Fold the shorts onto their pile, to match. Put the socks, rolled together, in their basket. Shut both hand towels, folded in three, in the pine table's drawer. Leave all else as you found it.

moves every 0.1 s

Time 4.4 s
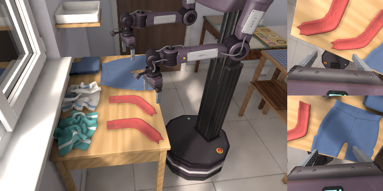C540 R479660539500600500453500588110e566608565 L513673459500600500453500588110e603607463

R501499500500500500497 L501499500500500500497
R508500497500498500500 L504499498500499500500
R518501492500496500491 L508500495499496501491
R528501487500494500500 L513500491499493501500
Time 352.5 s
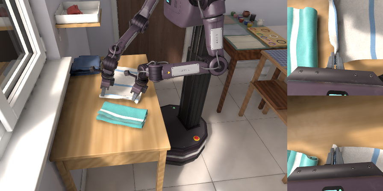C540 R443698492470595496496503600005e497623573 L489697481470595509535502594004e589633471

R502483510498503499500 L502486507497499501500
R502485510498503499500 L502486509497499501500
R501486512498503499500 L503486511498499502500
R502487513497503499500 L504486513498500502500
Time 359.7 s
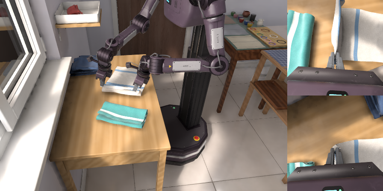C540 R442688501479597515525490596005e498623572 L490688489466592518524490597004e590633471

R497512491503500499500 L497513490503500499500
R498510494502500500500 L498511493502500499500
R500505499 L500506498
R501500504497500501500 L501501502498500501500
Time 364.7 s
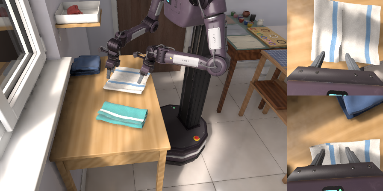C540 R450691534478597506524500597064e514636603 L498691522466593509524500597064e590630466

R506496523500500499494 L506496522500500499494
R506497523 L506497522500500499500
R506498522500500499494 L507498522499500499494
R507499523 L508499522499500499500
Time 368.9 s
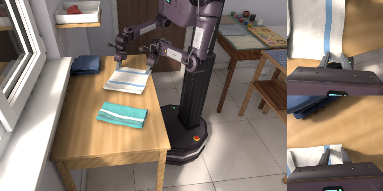C540 R459702571484599505525500597034e537635622 L509702560474596507524500597034e568636479

R501500500
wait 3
R501500500 L501501500
R501501500 L501502500
R500502500
hold
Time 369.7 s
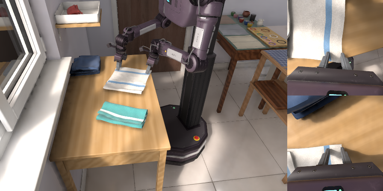C540 R459703571484599505524500597034e537635622 L509702560474596507524500597034e568636479

L500502500
hold
R501502500
R501502500500500500496 L500502500500500500496
R500502499 L500503499
R500502498501500500490 L500502498500500500490
R500502498 L500502497
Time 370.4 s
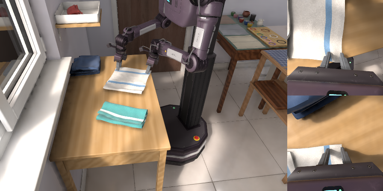C540 R458703570484599505524499597034e537635622 L509702559474596507524500597024e568636479

R500502498500500500490 L500503497500500500497
R501502498500500500495 L500502496
R501502498500500500492 L500502496500500500496
R501502498 L500503497
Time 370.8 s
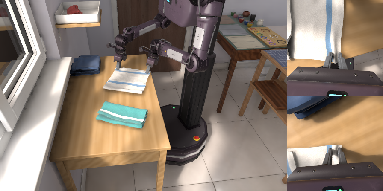C540 R458703569483599505524499597017e536635621 L508702559474596507524499597018e569636478

R501503498500500500496 L500503497500500500495
R500502497 L500503496
R500502497500500500496 L501502497500500500497
L501502496
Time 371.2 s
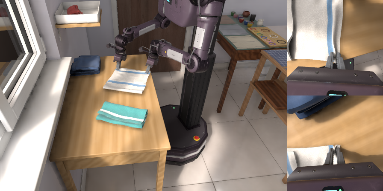C540 R458703568484599505524499597010e535635621 L508702558473596507524499597009e569636478

R500502498500500500497 L501503496499500500497
R500502497 L501503496
L501503497
R501502497 L501503496
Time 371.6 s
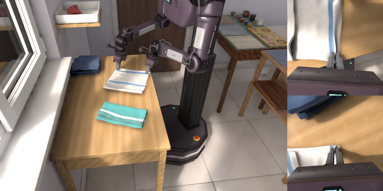C540 R458703568484599505524499597005e535635621 L508702557473596507524500597005e569636477

R500502496 L500503495
hold
hold
hold
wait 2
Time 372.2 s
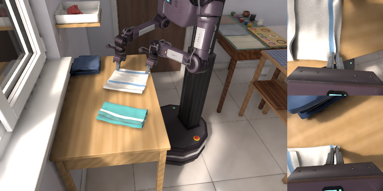C540 R457703567484599505524499597005e534636620 L508702557473596507524499597005e569636477

R501498499 L501499496
R501493498 L501493494500501500500
R501487496500500501500 L499488493501501500500
R501483495501500501500 L499484494
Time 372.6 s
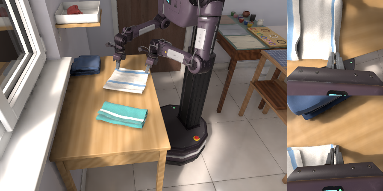C540 R457699566483598505524499597005e535636620 L507699554473596508524499597005e571635475

R500483493 L499484493502500501500
R499484492502500500500 L499485491
R498485491 L498486490502500500500
R497486489502500501500 L497487489502500500500
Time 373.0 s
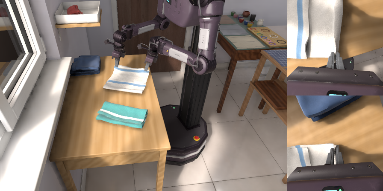C540 R456692562483598507524497597005e534636617 L506692550473596511525496597005e576635474

R497487488503500501500 L498488488502500500500
R497488488503500500500 L498488488503500500500
R497489488503500499500 L498489487503500500500
R497489487503500500500 L497490486503499501500
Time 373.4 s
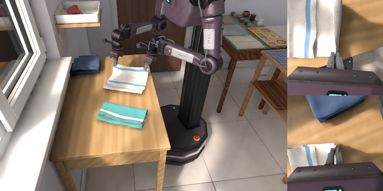C540 R455687557483598512524492597005e529637614 L505687544473595515525492597005e585635475

R497491486503500500500 L497492485503499501500
R497493485503500500500 L497493484503500500500
R497494484502500500500 L497494485502500500500
R497495485502500500500 L497495485502500501500
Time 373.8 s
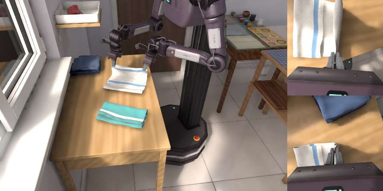C540 R453684550483597516524489596005e522637609 L503684538472594519524488596005e594634481

R497496484503500500500 L496496484503500501500
R497496483503500500500 L496496484
R497497483502500500500 L497498484502499500500
R497500484502500500500 L497500483503499500500
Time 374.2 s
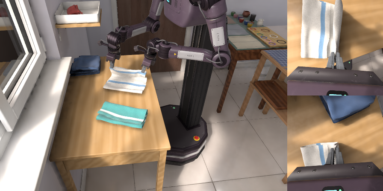C540 R452683542483597520524484596005e516636603 L501683530471593523524484596005e601634490

R497502485502499500500 L496502483503500500500
R497503485503499500500 L496504484502500500500
R497504485503500500500 L496505484502500500500
R498505484502500500500 L496506484502500501500
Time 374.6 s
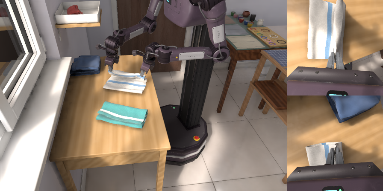C540 R450685536483596524524480595005e510635597 L499685522471592526524480595005e602633503

R498506485502500500500 L497507486503499500500
R497507486503500500500 L497507487503499500500
R497509487503500500500 L498509489503500500500
R498511489503500500500 L498511489503500500500e488502508
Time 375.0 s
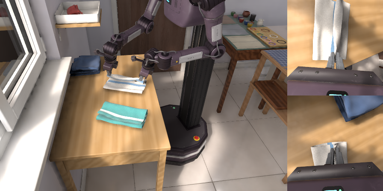C540 R448689529483594529524476594005e505632591 L498689517471591531524476594005e598633511

R498512490502499501500 L498512490e491503499
R498512490 L498513491501500501500e495503493
R499510494 L499511493501500501500e497502493
R499507496500500500500 L500507495
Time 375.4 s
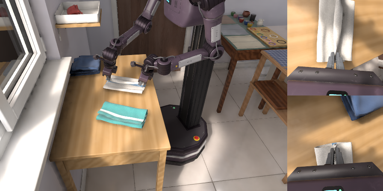C540 R447694526482594530523474594005e502630587 L497694513470590532524474594005e596634510

L501503498
hold
hold
R501500501
L500500500
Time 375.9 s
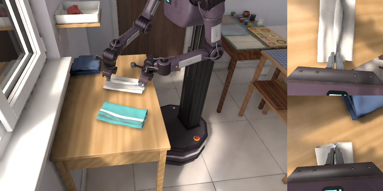C540 R447695525483594530523475594005e502630586 L497695513470590532524474594005e596634509

R500500499 L500501498
R500501497 L500501496
R500501495 L500501496
R500500496500500500506 L499501496500500501506
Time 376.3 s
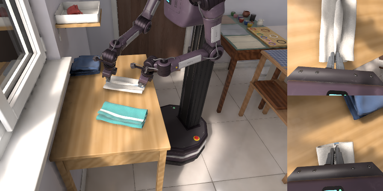C540 R447695524483594530523474594005e501629585 L497696511470590532524474594005e595635509

R500499498498500501500 L499500497498500501500
R501498499496500501519 L501499499496500501519
R501498500496500501500 L501498500496500501500
R500498500496500501516 L500496500496500501516
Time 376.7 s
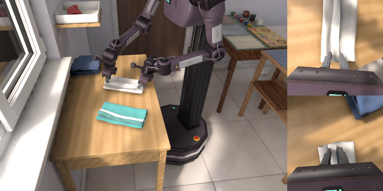C540 R447695523481595526523479595024e502630586 L496695510469591528524479595024e597634505

R500497500495500502500 L500496500494500501500
R501497500494500502517 L501497500493500502517
R501497500493500502500 L501497500494500502500
R500497500493500502516 L500497499494500502515
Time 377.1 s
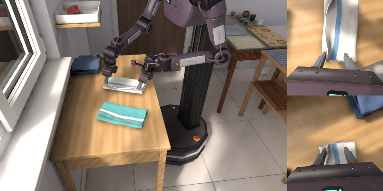C540 R447694523479596517524488596055e505632590 L496694510467592520524488596055e602634497

R500497500493500502500 L500497500493500502500
R500497500494500501511 L501498501493500502512
R501498500495500501500 L501498501495500502500
R501498500495500501500 L501499500496500502500
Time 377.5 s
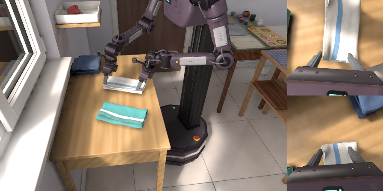C540 R447693522477597508524498597080e507633594 L496693510465593511525498597081e603632485

R501499501497500501500 L501499500
L501499501499500500500
hold
hold
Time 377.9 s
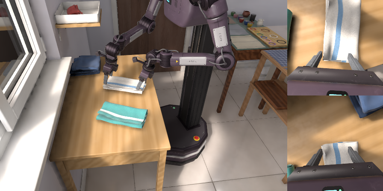C540 R447693522476597506524500597080e508634595 L496693510464593509524500597081e602632482

hold
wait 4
R501498502 L502502499
R501497502500500500503 L503505497500500499500
R501497501 L503507495499500498500
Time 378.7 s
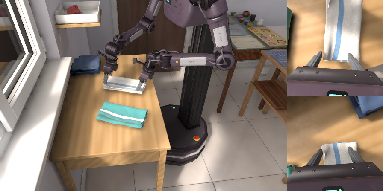C540 R447692523476597506524500597080e508634596 L497695509465593509524500597081e602632482

R501496501500500500496 L503507494499500498500
R501496501500499500500 L502505492
R501497501500498500492 L501502492500500499500
R501497500500497499500 L500501491
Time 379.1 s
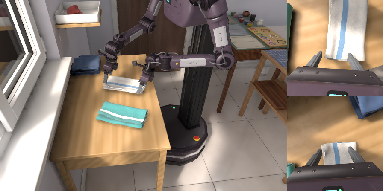C540 R447691523477597505522500598083e509634596 L497697505467594509525500597081e602632483

R501497500500496499491 L499501490
R501497500499496499500 L498500489
R501497501499496499500 L497500488
R501497501500496499500 L496500487
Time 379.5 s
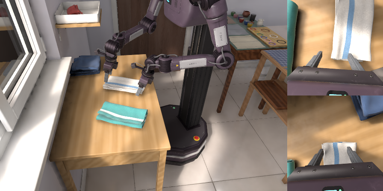C540 R447690523478598503516500599074e510634595 L496697500467594509525500597081e602633486

R501497500500496500500 L496500487
R501497500500496500500 L497500488
R502498501500496499496 L497499487500500500495
R502498501500494498500 L496497486
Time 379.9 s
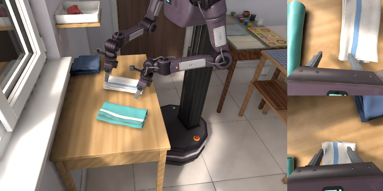C540 R447689523479598502509500600074e511634595 L494697493467594509525500597081e600634488

R501498501500491498493 L497494485500500501488
R501497502500489498500 L497488484500500502500
R502497502500487498491 L498484484501499502483
R502498502500487499500 L500486489502497502500
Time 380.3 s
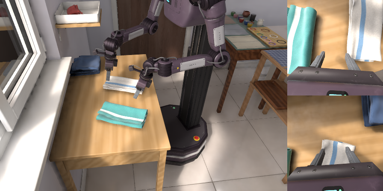C540 R448688523482598498491500600065e513635594 L493692486464593509523499597064e598635492

R502499502499488499500 L503489496504495502495e500501519
R503499503499489498500 L508491500505492502500e505499522
R504499503500489499500 L512493503506490502496
R504499502500489499500 L515494505507489503500
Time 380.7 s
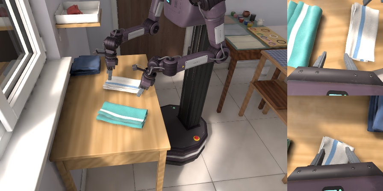C540 R449688524484599495474501596065e515636594 L497688486460591512511491599055e600634501

R504499502500489499497 L518494505508489503496
R504500502500489499500 L522495505508490502500
R504500502500489499496 L523496506507490502495
R504500502500489499506 L522497505507489502500
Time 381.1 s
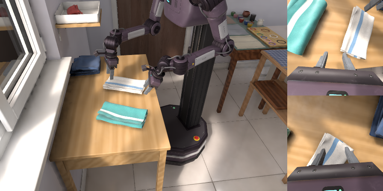C540 R450688525487599492457502590061e517636593 L506686489454587516495480598046e608629511

R504499501500489499500e498499496 L521498505508489502497
R502499501500489499500 L520499506509490502500
R500499501500490499500 L519501507509490502500
R501500502500491499500 L518502507510490502500
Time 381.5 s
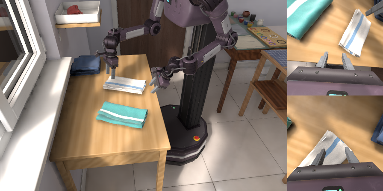C540 R451688525490599490443502582061e516636591 L514687491449584520481466592043e614623520

R501499502500491499497 L518503507511490502497
R501499502500490499500 L520505507511490502507
R501499500500490499500 L521507508511490502500e511488507
R501499500501491500500 L519508508511490502500e511489505
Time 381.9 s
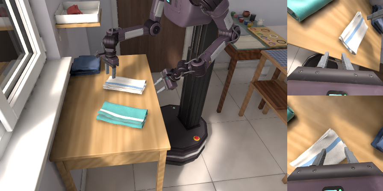C540 R451688525493599489431503573058e516635589 L523689495443578525468451581040e618618525

R501499501501491500500 L518509508511490502496e508491506
R501500502500491499500 L517510508511490502500e509491503
R501500502500491499503 L516511509511490502494e511491498
R501499501500491499500 L513511508510490502504e507494500
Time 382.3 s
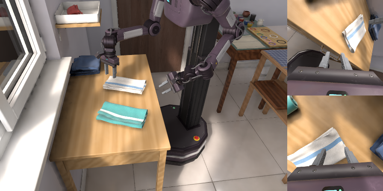C540 R451688526495599489422503562058e516635587 L530694498436571528458437565034e622614526

R501499500500491499497 L510512508511491502500e500498504
R501499500500491499500 L507512508512491501500e496501503
R501499501501491499500 L504512509512491499500
R501499501501491500500 L503513509513491498500
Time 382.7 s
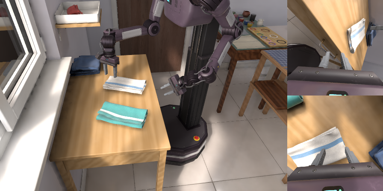C540 R451688526498599489414504551059e515634585 L532699502431566531451426546034e621614527

R501500501500491500493 L502514508514491498503
R501500501500492499500 L501516508514491498500e497508492
R502499501501492499500 L501517508513491498500e500508487
R502499501501491499500 L502518508513492498500
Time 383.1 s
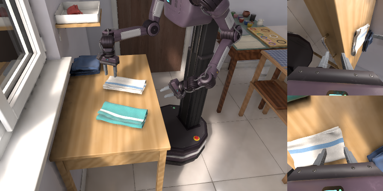C540 R452688526501600490408505539054e514634582 L533707505429561535444421522037e620617524

R501499500501491499500 L501520508514492498494
R500499500501492499503 L501521508514491497500
R501500501500492499500 L501521508513492497500
R501500501500493500500e502500499 L500517507510494498504
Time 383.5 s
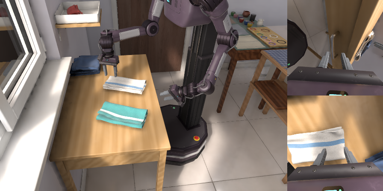C540 R452688526504600491404506527057e513633580 L533716509426555538439420498037e615622521

R500499501501496500500 L500511505507496499500
R501499501500498500496 L501505503504498499500
L501501501501499500500
R501500501500500500500 L501500501
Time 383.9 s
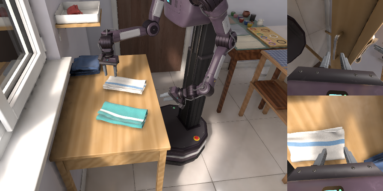C540 R452688526504600491403506524053e514633580 L532718509425554538439421492031e613624519

hold
hold
hold
L494504504500500500503
L488509509
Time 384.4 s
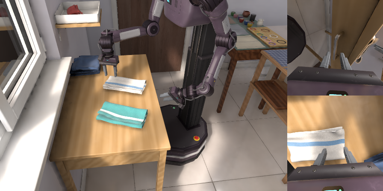C540 R452688526504600492403506524053e514633580 L531719510425554538439421492031e613624519

L485511511
L485511511500500500496
L486510510
R501499500 L488509509
